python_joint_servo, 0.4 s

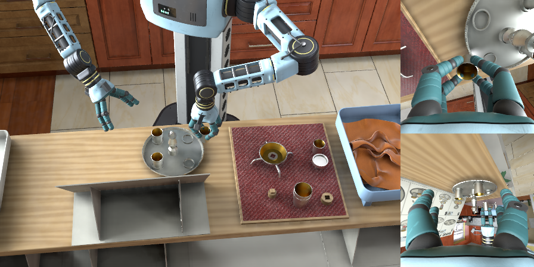R joints -66 131 41 114 140 -18 -150, 454 -79 111, 16 69 -71, -97 22 0, 112, tips 19 -66 131, 19 66 131, -19 66 131, -19 -66 131. L joints 91 58 -103 119 -96 80 -25, 409 206 96, 0 1 -100, 5 -100 -1, 11, tips 19 13 130, 19 -14 130, -19 -14 130, -19 15 130. Torso joints 668. Base. Camera 1494 602 1525, -58 -22 -78, -36 93 0
right.servo_j([-1.159, 2.288, 0.720, 1.992, 2.437, -0.321, -2.611])
right.gripper.move(0.112)
right.move_thumb(0.019, -0.066, 0.131)
right.move_index(0.019, 0.066, 0.131)
right.move_middle(-0.019, 0.066, 0.131)
right.move_ring(-0.019, -0.066, 0.131)
left.servo_j([1.593, 1.011, -1.790, 2.081, -1.670, 1.395, -0.441])
left.gripper.move(0.011)
left.move_thumb(0.019, 0.013, 0.130)
left.move_index(0.019, -0.014, 0.130)
left.move_middle(-0.019, -0.014, 0.130)
left.move_ring(-0.019, 0.015, 0.130)
torso.move(0.668)
base.move(0.000, 0.000, 0.000)

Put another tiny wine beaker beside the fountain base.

left.servo_j([1.535, 0.831, -1.787, 2.076, -1.711, 1.373, -0.206])
left.gripper.move(0.000)
left.move_thumb(0.018, 0.006, 0.128)
left.move_index(0.020, -0.003, 0.126)
left.move_middle(-0.018, -0.003, 0.126)
left.move_ring(-0.018, 0.004, 0.126)
